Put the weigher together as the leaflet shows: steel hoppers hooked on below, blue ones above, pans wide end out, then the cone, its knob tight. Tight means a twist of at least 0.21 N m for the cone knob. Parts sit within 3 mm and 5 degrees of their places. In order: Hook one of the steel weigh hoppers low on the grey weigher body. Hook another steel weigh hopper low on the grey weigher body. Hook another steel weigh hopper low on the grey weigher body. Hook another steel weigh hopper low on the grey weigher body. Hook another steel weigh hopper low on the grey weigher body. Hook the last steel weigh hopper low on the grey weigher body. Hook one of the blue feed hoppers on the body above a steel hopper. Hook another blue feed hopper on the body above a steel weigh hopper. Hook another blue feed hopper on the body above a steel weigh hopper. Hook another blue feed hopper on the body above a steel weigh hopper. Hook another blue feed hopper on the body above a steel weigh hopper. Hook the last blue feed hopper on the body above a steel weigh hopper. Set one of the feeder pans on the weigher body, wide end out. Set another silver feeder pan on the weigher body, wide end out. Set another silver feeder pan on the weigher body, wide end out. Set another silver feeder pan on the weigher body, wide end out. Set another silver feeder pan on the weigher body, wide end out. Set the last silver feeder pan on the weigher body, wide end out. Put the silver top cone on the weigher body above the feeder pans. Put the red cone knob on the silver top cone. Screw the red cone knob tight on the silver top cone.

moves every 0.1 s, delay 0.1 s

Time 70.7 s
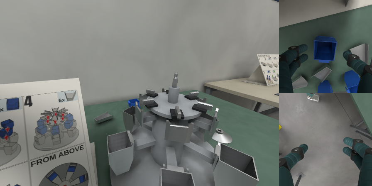C521 R610483219500600500527500596076t500453645i512546647m488546646e604440147 L388558317500600500402500482072t500545646i512456647m488456647e364447271 E530521

L501525502t500495500i500505500m500505500e510502526
L500515499t500495500i500505500m500505500e506503515
L500504499t500495500i500505500m500505500
Lt500495500i500505500m500505500
Lt500495500i500505500m500505500
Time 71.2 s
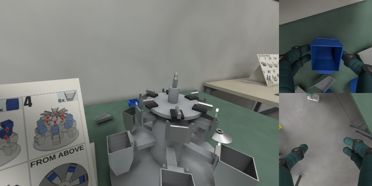C521 R610483219500600500527500596076t500453645i512546647m488546646e604440147 L388567318500600500402500483058t500537646i512463647m488463647e367448279 E530521

Lt500495500i500505500m500505500
Lt500499500i500501500m500501500
Lt500493499i500505499m500505499
Lt500486497i500510498m500510498
Lt500481495i500514497m500514497
Li500514497
L500498500t500481495i500515497m500515497
L501487501500501500500
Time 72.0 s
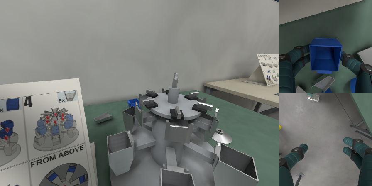C521 R610483219500600500527500596076t500453645i512546647m488546646e604440146 L388567318500600500402499483051t500534645i512466647m488466646e367448278 E530521

L503475502500503500500
L510469503500508500500
L518468506500514500500
L529471511500519500500
L539476516499524500500
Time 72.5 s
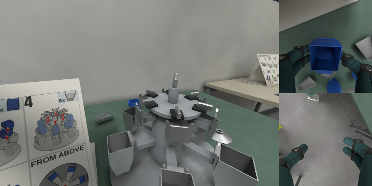C521 R610483219500600500527500596076t500453645i512546647m488546646e604440147 L394552320499600500400499499051t500533645i512466647m488466646e365446271 E530521

L547482519499529500500
L552485521500533499500
L554486521500536500500
L554485521500538500500
L552482521500539500500
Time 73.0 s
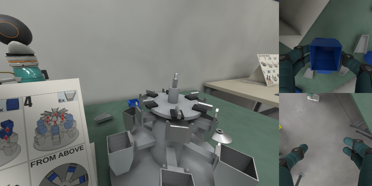C521 R610483219500600500527500596076t500453645i512546647m488546646e604440147 L421543330499600500417500556051t500533645i512466647m488466646e373448289 E530521

L550479521500539500500
Re500500500 L548478520500538500500e528499531
L548476519500538500500e531496529
L550475515500539500500
L550479509500537500500
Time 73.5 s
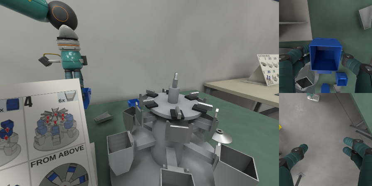C521 R610483219500600500527500596076t500453645i512546647m488546646e604440147 L448530341500600500477500597051t500533645i512466647m488466646e389448306 E530521

L550481503500535499500
L548484498500531500500
L545487493500527500500
L541490490500524500500e530495513
L538493489500521499500
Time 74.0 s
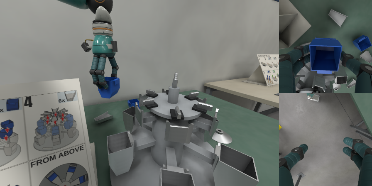C521 R610483219500600500527500596076t500453645i512546647m488546646e604440147 L474521340500600500537500593051t500533645i512466647m488466646e407447316 E530521

L535495490500518499500
L532498490500515500500
L528502491500512500500
L522508493500509500500
L515512496500505499500
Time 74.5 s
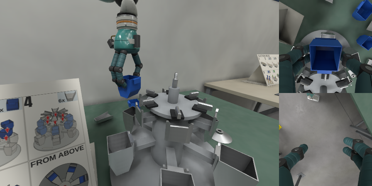C521 R610483219500600500527500596076t500453645i512546647m488546646e604440147 L491520334500600500563500578051t500533645i512466647m488466646e420448320 E530521

L507509498500502499500
hold
hold
L500500500
hold
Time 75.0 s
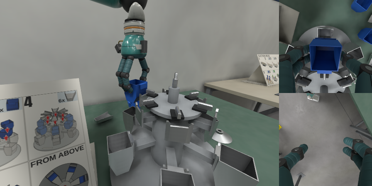C521 R610483219500600500527500596076t500453645i512546647m488546646e604440147 L494523333501600500565500576051t500533645i512466647m488466646e422449321 E530521

L502503498501499500500
L503506496501497500500
L503507497
L502508499
L501508500
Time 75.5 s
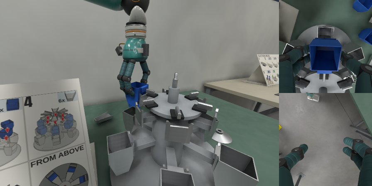C521 R610483219500600500527500596076t500453645i512546647m488546646e604440147 L496527332500600501563499578051t500533645i512466647m488466646e423450322 E530521

L500508500
L500509500
L500509499
L500507500
L500506500
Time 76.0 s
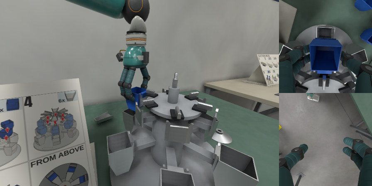C521 R610483219500600500527500596076t500453645i512546647m488546646e604440146 L496531332501600501563499578051t500533645i512466647m488466646e424452322 E530521

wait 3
Lt500491498i500508499m500508499
L500500500t500499500i500501500m500501500
Lt500501500i500498500m500498500
Lt500502500i500497500m500497500
Lt500503500i500496500m500496500
Lt500508500i500493500m500492500
Lt500511500i500491500m500491500
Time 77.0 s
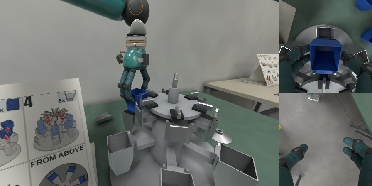C521 R610483219500600500527500596076t500453645i512546647m488546646e604440147 L496532332501600501563499578058t500537645i512462647m488462646e424453322 E530521

L500497500
L500485500e499490498
L499473500e497484496
L492469502500499500500
L482472506500497500500
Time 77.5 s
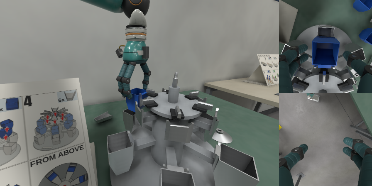C521 R610483219500600500527500596076t500453645i512546647m488546646e604440147 L495524332501600501563499578076t500547645i512454647m488454646e422447321 E530521

L467484512500494500500
L455495517499490500500
L446505519499487501500
L442511518500485501500
L440515516500483500500
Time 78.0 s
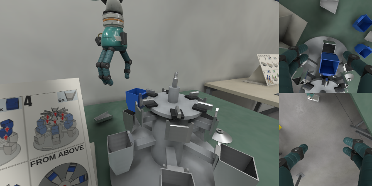C521 R610483219500600500527500596076t500453645i512546647m488546646e604440146 L473519340500600500548500587076t500547645i512454647m488454646e401447313 E530521

L439517515500482500500e462502477
L439519514500481501500e467501477
L439520513500480501500e471502478
L440522511500480500500
L439521510500480500500
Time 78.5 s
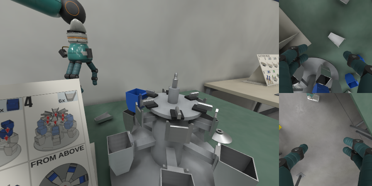C521 R610483219500600500527500596076t500453645i512546647m488546646e604440146 L440530348500600500514500599076t500547645i512454647m488454646e384449301 E530521

L439522510500480501500
L440521511500481501500
L443520511500482500500
L445519511500484500500
L448518512501486501500
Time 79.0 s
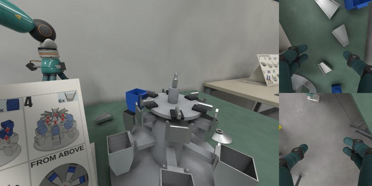C521 R610483219500600500527500596076t500453645i512546647m488546646e604440146 L407541355501600499478501598076t500547645i512454647m488454646e377451294 E530521

L452516514501487501500
L457514516500489501500
L462512517500491501500
L467510518500494500500e509509514
L471510519501496500500e513511517
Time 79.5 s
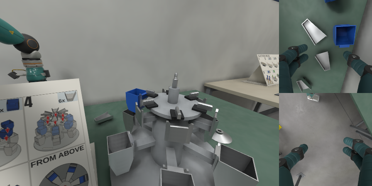C521 R610483219500600500527500596076t500453645i512546647m488546646e604440146 L383550363500600499458501591076t500547645i512454647m488454646e379456299 E530521

L477512517501498501500e512515516
L483515512
L491510506
hold
L500500500
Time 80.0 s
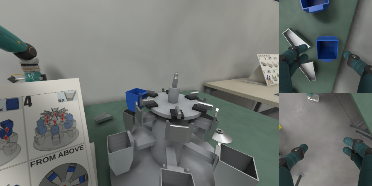C521 R610483219500600500527500596076t500453645i512546647m488546646e604440146 L374555370500600500456500590076t500547645i512454647m488454646e384461305 E530521

L500500500
hold
L500502501500499500500t500496500i500504500m500504500
L502511503500497500500t500495500m500505500
L504521504500495500500t500495500i500505500m500505500
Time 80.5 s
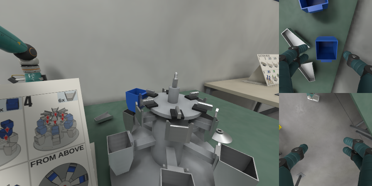C521 R610483219500600500527500596076t500453645i512546647m488546646e604440147 L375557371500600500454500589071t500545645i512457647m488457646e385463306 E530521

L503527503t500495500i500505500m500505500
L501526502t500495500i500505500m500505500
L500515500t500495500i500505500m500505500
Lt500495500i500505500m500505500
L500500500t500495500i500505500m500505500
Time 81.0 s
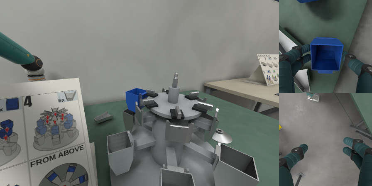C521 R610483219500600500527500596076t500453645i512546647m488546646e604440146 L375567371500600500451500587057t500538645i512463647m488464646e388470309 E530521

Lt500495500i500505500m500505500
Lt500501500i500501500m500501500
Lt500494499i500505499m500504499
Lt500486497i500510498m500509498
Lt500481495i500514497m500513497
Lt500482496m500513498
Lt500482496i500515497m500514498
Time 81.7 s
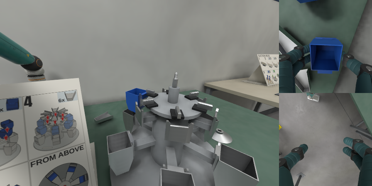C521 R610483219500600500527500596076t500453645i512546647m488546646e604440147 L375567371500600500451500587051t500534645i512466647m488466646e388470309 E530521

L501498500
L502487500
L503474498
L510468495
L519466491500499499500
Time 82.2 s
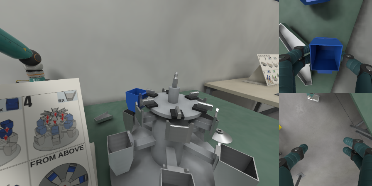C521 R610483219500600500527500596076t500453645i512546647m488546646e604440147 L378558370500600500451500587051t500534645i512466647m488467647e385462306 E530521

L528466487
L534468484500501500500
L541468482499508500500
L546468480499516499500
L549471478499522499500
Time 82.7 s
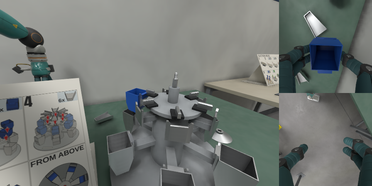C521 R610483219500600500527500596076t500453645i512546647m488546646e604440147 L397539361500600500462500592051t500534645i512466647m488467647e377451295 E530521

L552472477499526500500
L553474478499529500500
L553475480499531500500
L555477482499533500500
L557478483499534499500e515495514
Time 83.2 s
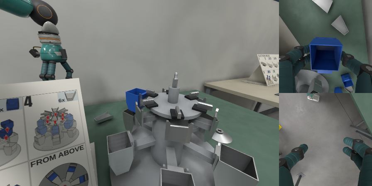C521 R610483219500600500527500596076t500453645i512546647m488546646e604440147 L426525349499600500517500599051t500534645i512466647m488467647e378448295 E530521

L559479485499536499500e520493519
L558480487500536500500
L558483489500537500500
L559484490500538500500
L561484492500539500500
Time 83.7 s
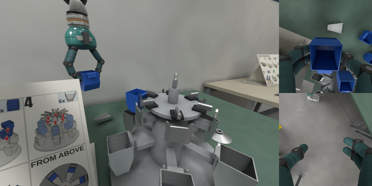C521 R610484219500600500527500596076t500453645i512546647m488546646e605440147 L458515342499600501577500563051t500534645i512466647m488467647e392445307 E530521

L561485494500539500500e544492524
L560486495500539500500
L562487495500539500500
L562488495500539500500
L562489495500538500500
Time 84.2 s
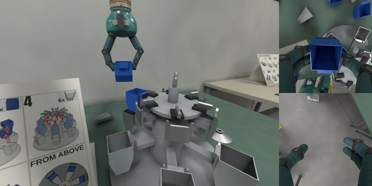C521 R610483219500600500527500596076t500453645i512546647m488546646e604440147 L491507338500600501600500493051t500534645i512466647m488467647e419443319 E530521

L561490494500537499500
L561490493500536499500
L559492492501533499500e555501500
L557494490501531500500e554500495
L553496487501528500500
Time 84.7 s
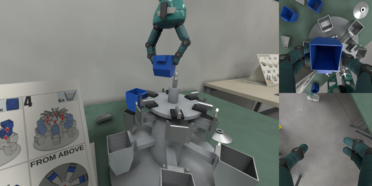C521 R610483219500600500527500596076t500453645i512546647m488546646e604440146 L524502334501600501575500434051t500534645i512466647m488467647e450444320 E530521

L550500484500526499500
L544506483500523499500
L536514483501519500500
L528522485501516500500
L520528489500513499500
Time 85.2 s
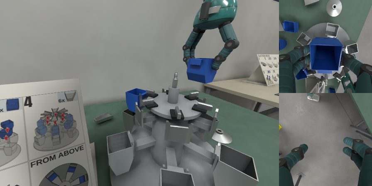C521 R610483219500600500527500596076t500453645i512546647m488546646e604440147 L546508325501600500542500409051t500534645i512466647m488467647e471450315 E530521

L512530494500509499500
L507529497500505499500
L504526498500502500500
L501522499
L501512500
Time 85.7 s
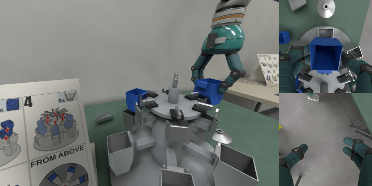C521 R610483219500600500527500596076t500453645i512546647m488546646e604440147 L550522323502600500534499406051t500534645i512466647m488467647e475458315 E530521

L500504500
hold
hold
L497503499
L495506498499499500500
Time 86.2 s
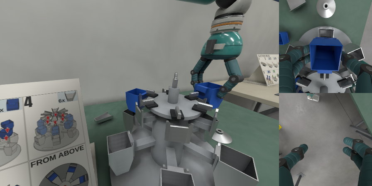C521 R610483219500600500527500596076t500453645i512546647m488546646e604440147 L550524323502600500534499406051t500534645i512466647m488467647e475459315 E530521

L496508498
L499507499
L500508500
L500509500m500515497
L499509500
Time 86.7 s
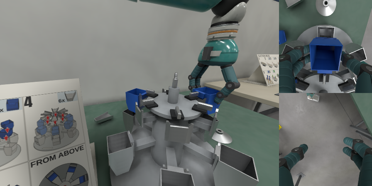C521 R610483219500600500527500596076t500453645i512546647m488546646e604440147 L549529322502600499535498406051t500534645i512466647m488467647e474461316 E530521

L499509500
L500508500
L500506499
hold
hold
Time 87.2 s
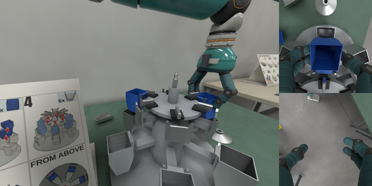C521 R610483219500600500527500596076t500453645i512546647m488546646e604440147 L549532322502600499535499406051t500534645i512466647m488467646e474463316 E530521

Lt500487497i500511498m500511498
L499500500t500495499i500504499m500504499
Lt500501500i500499500m500499500
Lt500502500i500498500m500498500
L500500500t500503500i500497500m500497500
Lt500504500i500496500m500496500
Lt500511500i500490500m500490500
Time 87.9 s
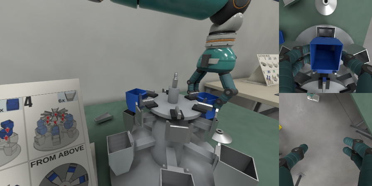C521 R610483219500600500527500596076t500453645i512546647m488546646e604440147 L549532322502600499535498406058t500538645i512463647m488463646e474463316 E530521

L500496500t500509500
L500484500
L499471501
L492465503
L481466505499498500500e481477505
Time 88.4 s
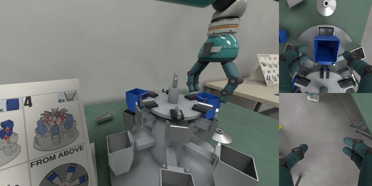C521 R610483219500600500527500596076t500453645i512546647m488546646e604440147 L547521323502600499535499406075t500547645i512455647m488455646e472457317 E530521

L466472509499491500500
L453481513500484500500
L445490516500479500500
L440495517499475500500
L436499516499472501500
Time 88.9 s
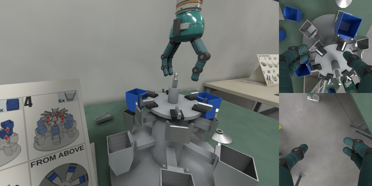C521 R610483219500600500527500596076t500453645i512546647m488546646e604440146 L522512330503600500562498422075t500547645i512455647m488455646e446449322 E530521

L436502514499470501500
L436505513499468501500e442494494
L436507511500467501500
L436508510500465500500
L436511509499464500500
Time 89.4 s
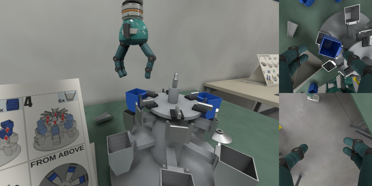C521 R610483219500600500527500596076t500453645i512546647m488546646e604440146 L487515337502600501596498472075t500547645i512455647m488455646e414447318 E530521

L435512508499463501500
L436513506500462501500
L436513505500462500500
L436514505500462500500
L437515505500461501500
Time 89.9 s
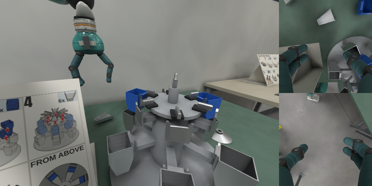C521 R610483219500600500527500596076t500453645i512546647m488546646e604440146 L451522341501600501590498543075t500547645i512455647m488455646e387448304 E530521

L437516504499461501500
L436516504500461500500
L436516504500462500500
L436516504500463500500
L437516504500464501500
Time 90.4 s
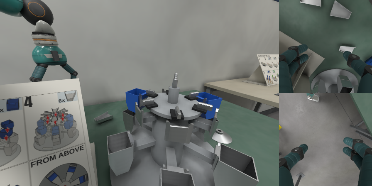C521 R610483219500600500527500596076t500453645i512546647m488546646e604440146 L416531343501600501537499593075t500547645i512455647m488455646e373447287 E530521

L437517504500466501500
L438517504500467500500e491502486
L439517503500469500500
L443516504500471500500
L445517503500474501500
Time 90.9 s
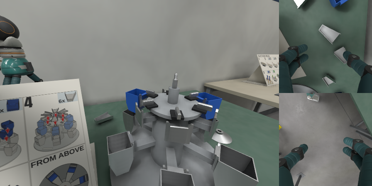C521 R610483219500600500527500596076t500453645i512546647m488546646e604440147 L383541346501600500476500597075t500547645i512455647m488455646e369448281 E530521

L451516503501478501500
L454515503501481501500
L457514503500483501500
L462514502500486501500
L467515502500489500500
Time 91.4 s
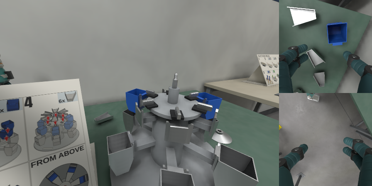C521 R610483219500600500527500596076t500453645i512546647m488546646e604440146 L358549347500600500443500582075t500547645i512455647m488455646e371450286 E530521

L473516502500494500500
L480516502501498501500
L489510501
L496503500500500500500
hold
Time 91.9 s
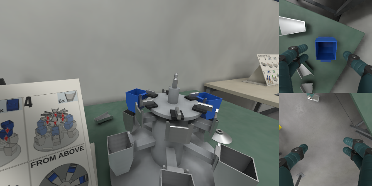C521 R610483219500600500527500596076t500453645i512546647m488546646e604440146 L349555348500600500438500579075t500547645i512455647m488455646e373454292 E530521

hold
hold
L501502500500499500500t500498500i500501500m500501500
L504511503500497501500t500494500i500505500m500505500
L506522505500496501500
L505527505500497500500t500495500i500505500m500505500
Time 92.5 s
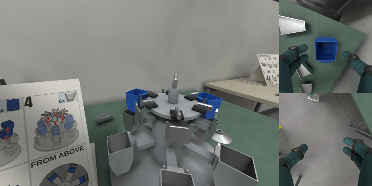C521 R610483219500600500527500596076t500453645i512546647m488546646e604440147 L351559349500600500436500577069t500543645i512457647m488457646e375457295 E530521

L502526502t500495500i500505500m500505500
L500516500t500495500i500505500m500505500
Lt500495500i500505500m500505500
Lt500495500i500505500m500505500
Lt500495500i500505500m500505500
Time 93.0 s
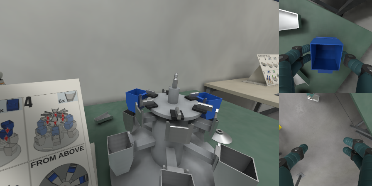C521 R610483219500600500527500596076t500453645i512546647m488546646e604440146 L352568350500600500435500576056t500536645i512464647m488464646e377462298 E530521

Lt500501500i500505500m500501500
Lt500494499m500504499
Lt500487498i500509499m500509499
Lt500480496i500512498m500513498
L500498500t500482496i500513497
L501486500t500481495i500515497m500515497
